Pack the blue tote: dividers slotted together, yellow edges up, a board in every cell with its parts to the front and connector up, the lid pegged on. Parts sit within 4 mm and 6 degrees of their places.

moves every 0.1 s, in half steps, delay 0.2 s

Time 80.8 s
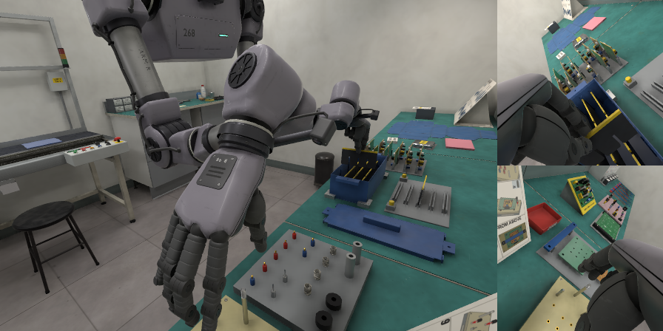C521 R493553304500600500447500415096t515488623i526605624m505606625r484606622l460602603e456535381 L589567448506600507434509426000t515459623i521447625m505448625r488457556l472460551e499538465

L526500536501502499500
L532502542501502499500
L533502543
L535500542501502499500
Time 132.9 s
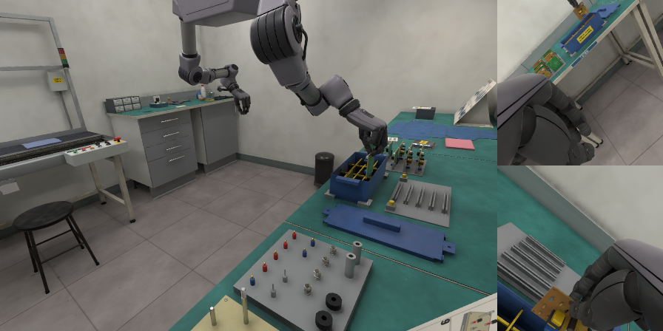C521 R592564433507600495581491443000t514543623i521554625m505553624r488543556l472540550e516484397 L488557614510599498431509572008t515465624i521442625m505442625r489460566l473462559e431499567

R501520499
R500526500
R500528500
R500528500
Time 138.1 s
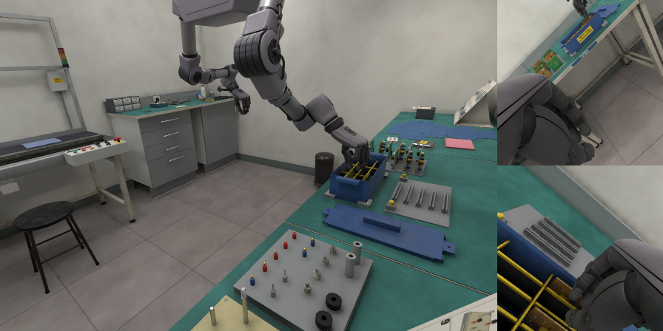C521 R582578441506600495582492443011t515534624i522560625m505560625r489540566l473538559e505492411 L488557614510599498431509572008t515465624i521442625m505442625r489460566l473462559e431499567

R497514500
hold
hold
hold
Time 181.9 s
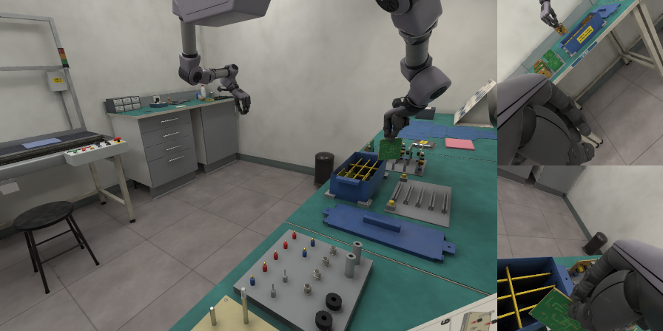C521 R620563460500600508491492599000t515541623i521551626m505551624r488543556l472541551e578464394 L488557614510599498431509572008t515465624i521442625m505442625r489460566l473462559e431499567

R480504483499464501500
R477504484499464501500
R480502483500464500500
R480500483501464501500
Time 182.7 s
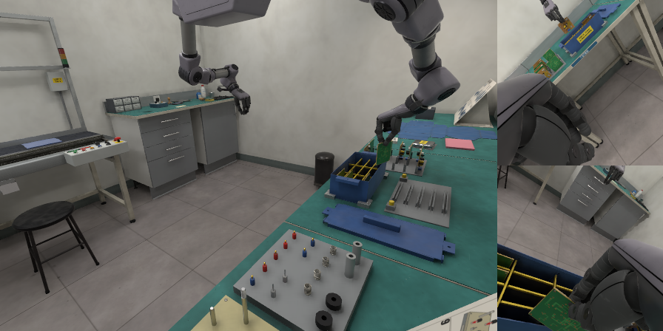C521 R612564454495600508443491582000t515541623i521551626m505551624r488543556l472541551e579467397 L488557614510599498431509572008t515465624i521442625m505442625r489460566l473462559e431499567

R480502486500466500500
R483502489499470501500
R487500490499476501500
R491500495500484500500
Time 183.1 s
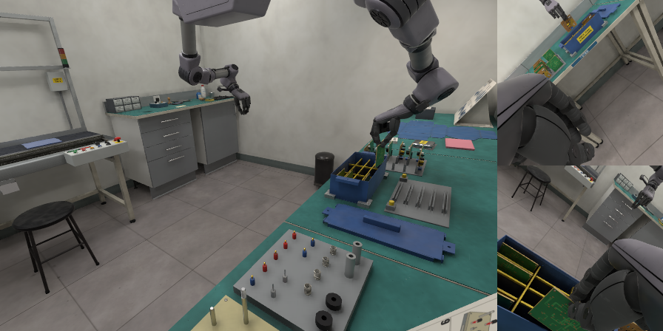C521 R608564451494600506424491565000t515541623i521551626m505551625r488543556l472541551e578470399 L488557614510599498431509572008t515465624i521442625m505442625r489460566l473462559e431499567

hold
hold
hold
hold
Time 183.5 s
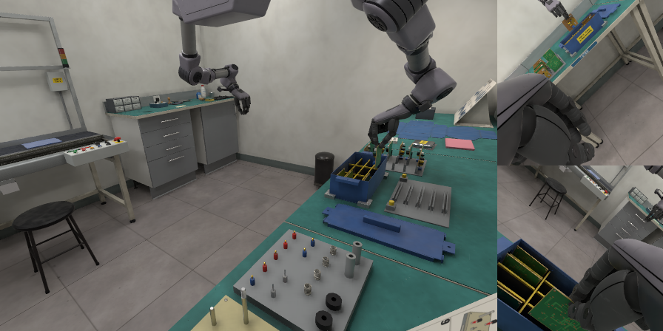C521 R606564450493600506418491557000t515541623i521551626m505551625r488543556l472541551e578472400 L488557614510599498431509572008t515465624i521442625m505442625r489460566l473462559e431499567

R499502499500500503500
R497506497502500504500
R496510496504500504500
R497516497
R500524500501502501500
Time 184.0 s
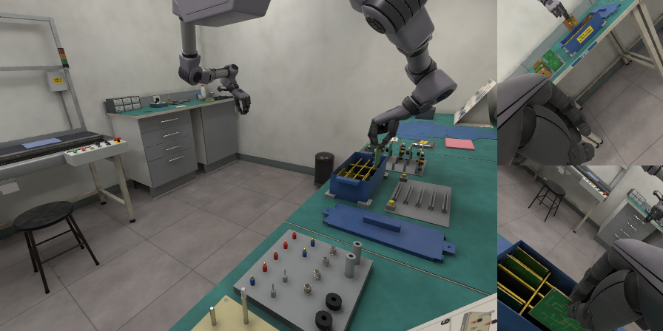C521 R606565449491599507419489557000t515541623i521551626m505551625r488543556l472541551e577473400 L488557614510599498431509572008t515465624i521442625m505442625r489460566l473462559e431499567

R500528500
R500528500
R500530497
R499532501501500501500
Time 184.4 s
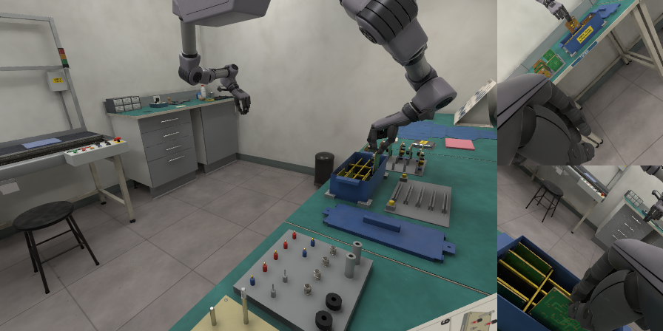C521 R605570449490599508419487558000t515541623i521551626m505551625r488543556l472541551e576477403 L488557614510599498431509572008t515465624i521442625m505442625r489460566l473462559e431499567

R499528501
R500524503
R500516500
R500510500
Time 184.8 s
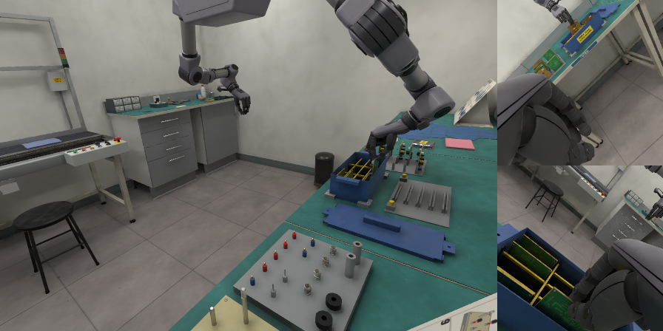C521 R605576449489599509419486558000t515541623i521551626m505551625r488543556l472541551e574483408 L488557614510599498431509572008t515465624i521442625m505442625r489460566l473462559e431499567

R501504499
Rt506531483i498477488
R500500500
hold
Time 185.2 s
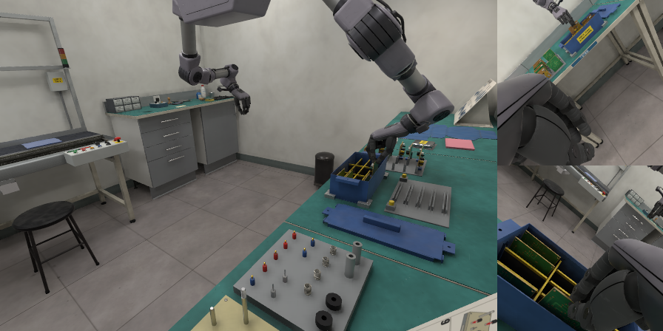C521 R605578449489599509419486558000t515541623i521551626m505551625r488543556l472541551e573485410 L488557614510599498431509572008t515465624i521442625m505442625r489460566l473462559e431499567

hold
R500502500
R500504500501500501500
R500506500
R500508500501498501500
R501508499
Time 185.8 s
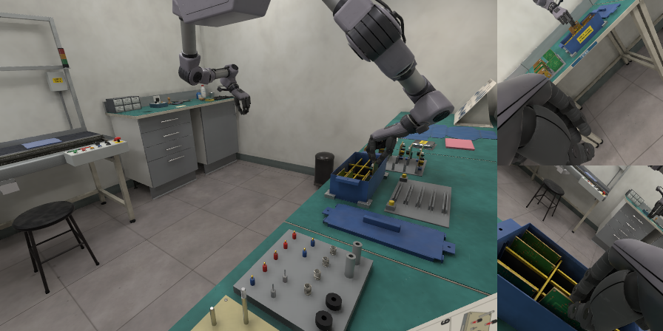C521 R605578449489599509419486558000t515541623i521551626m505551625r488543556l472541551e573485411 L488557614510599498431509572008t515465624i521442625m505442625r489460566l473462559e431499567

R500508500500500503500
R500506500
R499506499
hold
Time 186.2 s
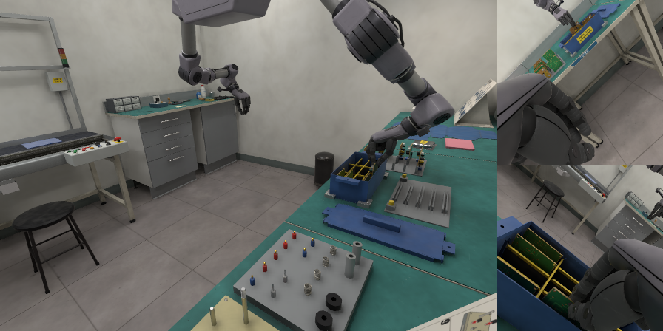C521 R605580449488599509419485557000t515541623i521551626m505551625r488543556l472541551e573487413 L488557614510599498431509572008t515465624i521442625m505442625r489460566l473462559e431499567

hold
hold
Rt503517493i499488495m500493497
Rt501500500i500499500m500499500
Rt500499500i500501500m500501500
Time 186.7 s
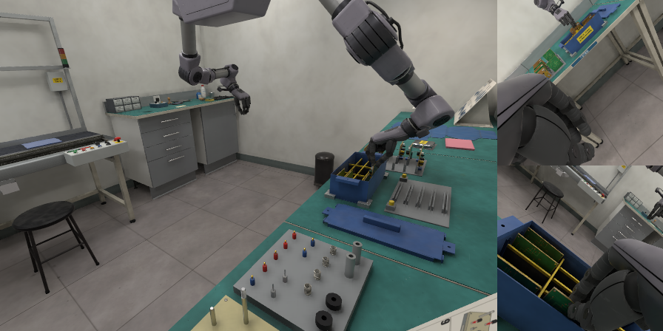C521 R605581449488599509419484557000t515541623i521551626m505551625r488543556l472541551e573488414 L488557614510599498431509572008t515465624i521442625m505442625r489460566l473462559e431499567

hold
Rt500500499i500501499m500501499
Rm500501499
Rt500496500i501506500m500505500
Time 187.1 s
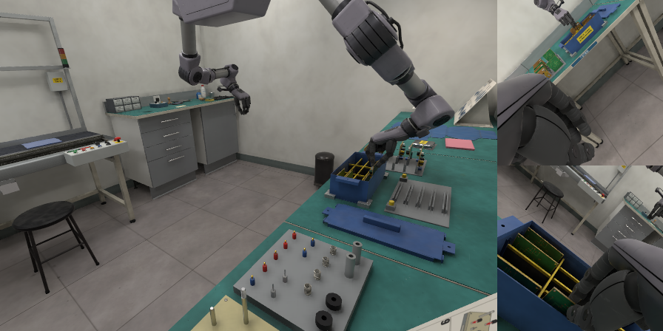C521 R605581449488599509419484557000t515539624i521553626m505553625r488543556l472541551e573487414 L488557614510599498431509572008t515465624i521442625m505442625r489460566l473462559e431499567

Rt500491500i501514500m500509500r500498504l500498504
Rt500487501m500512501r500497507l500499504
Rt500487501i501511500m500512501l500499504
Rt500492501r500499505l500499504
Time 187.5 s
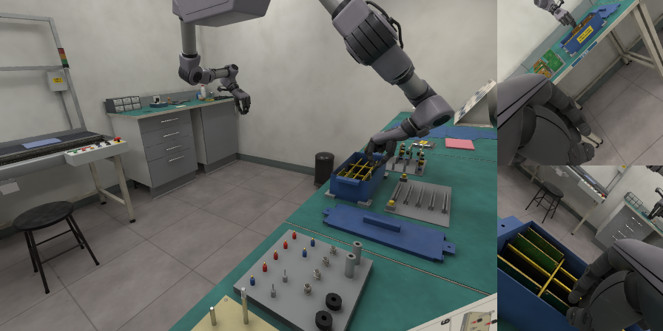C521 R605581449488599509419484557008t515535624i521559626m505557625r488543557l472540552e573487414 L488557614510599498431509572008t515465624i521442625m505442625r489460566l473462559e431499567

Rt500497500m500505500r500500504l500499504
Rl500499504
Rl500499502
hold
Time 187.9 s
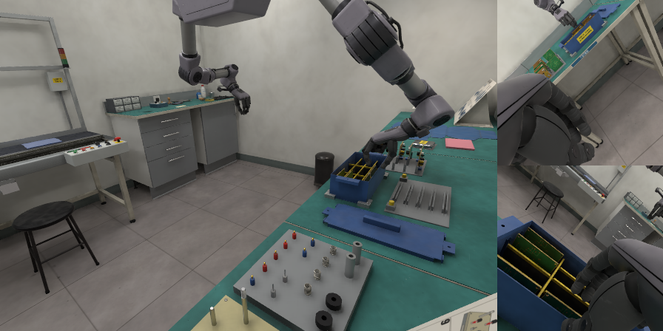C521 R605581449488599509419484557031t515523624i522570626m505569626r489540564l473538557e573487414 L488557614510599498431509572008t515465624i521442625m505442625r489460566l473462559e431499567

hold
R500490500
R501480501500502500500m500499500
R509476503500510500500
R514482505500520500500t500501500i500499500
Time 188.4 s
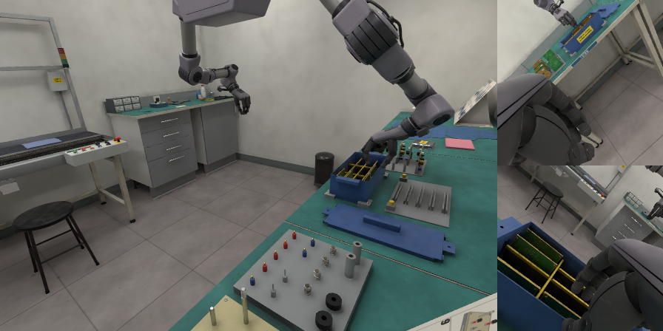C521 R605579449488599509419484557031t515524624i523570626m505570625r489540566l473537559e573487413 L488557614510599498431509572008t515465624i521442625m505442625r489460566l473462559e431499567

R521490509500530500500t500503499i500497499m500499499
R524496512499536501500t500501500i500498500m500499500
R524498512497538500500t500501500i500498500m500499500
R523500514499538499500t500505499i500497499m500497499r500500499l500500499
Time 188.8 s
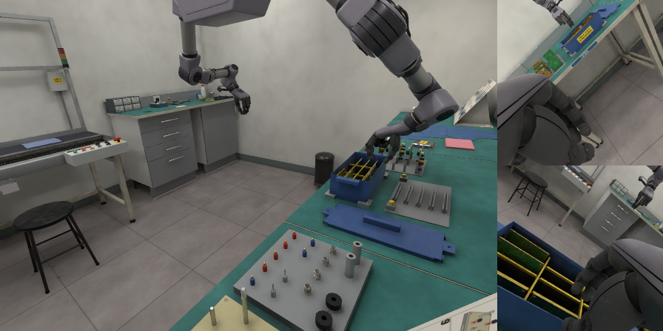C521 R608576451489599511429485569028t515525624i522568625m505569625r489540566l473537559e575483409 L488557614510599497431509572008t515465624i521442625m505442625r489460566l473462559e431499567

R521500512499536499500t500501500i500499500m500499500r500499500l500500501
R524500512499536499500t500503500i500498500m500498500r500500499l500501500
R524498512499536499500t500498501i500501501m500501501r500500501l500500501
R523500514499538499500t500500501i500499500m500499500
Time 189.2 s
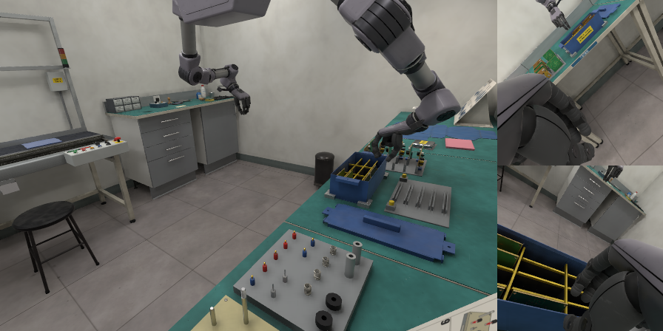C521 R613576453492599511450486585024t515528623i522566625m505567625r489540566l473537559e575481407 L488557614510599497431509572008t515465624i521442625m505442625r489460566l473462559e431499567

R522500515499538499500t500507499i500496499m500496499r500500499l500500499
R523500516497538500500t500502500i500499500m500498500r500500501l500500499
R526498514497536500500t500503499i500498500r500500499
R527498515499536499500t500498501i500501501m500500501r500500501l500500501
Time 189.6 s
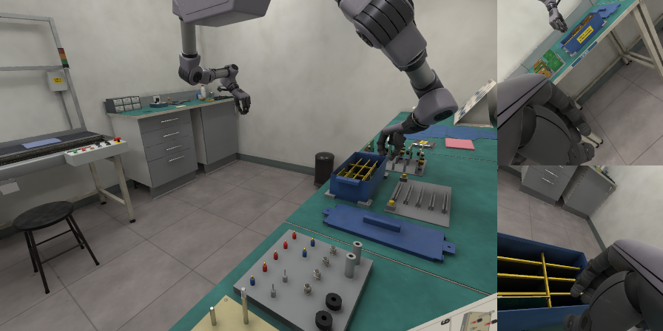C521 R618576456495599511474488596019t515530624i522564625m505565625r489540565l473538559e574479404 L488557614510599497431509572008t515465624i521442625m505442625r489460566l473462559e431499567

R524500512499536499500t500501500i500499500m500499500l500500501
R522500515499536499500t500506499i500497499m500497499r500500498l500500498
R522500515499536499500t500501500i500499500m500499500r500499500l500499500
R522500515499538499500r500500501l500500501
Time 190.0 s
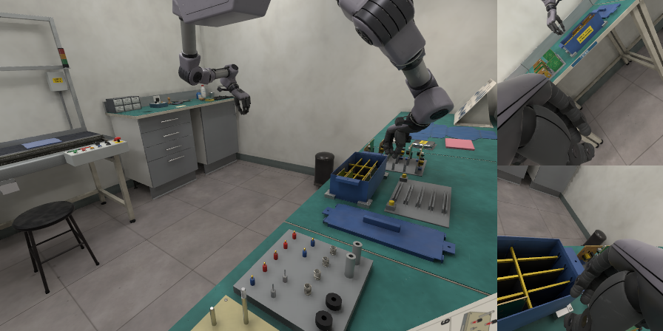C521 R624576459498599510500490599018t515531624i522564625m505564625r489540566l473538560e573478402 L488557614510599497431509572008t515465624i521442625m505442625r489460566l473462559e431499567

R522500515497538500500t500497501m500500501r500500501l500500501
R524500515497536500500
R524500515499536499500m500499500
R524500515499536499500t500501500i500499500
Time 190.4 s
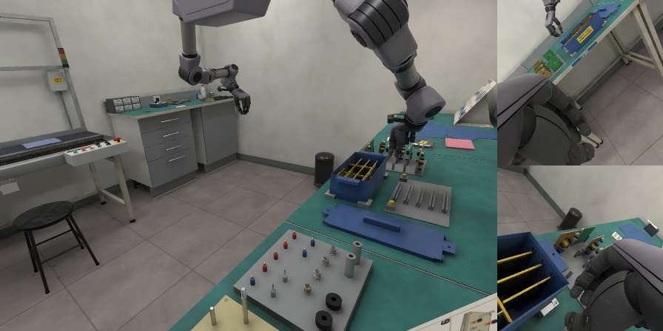C521 R628576462500600509526491596017t515531624i522563626m505563625r489540566l473538560e570479401 L488557614510599497431509572008t515465624i521442625m505442625r489460566l473462559e431499567

R523502514499538499500t500501500
R524502515499538499500
R524500515499538499500m500499500
R524500515499538499500i500499500
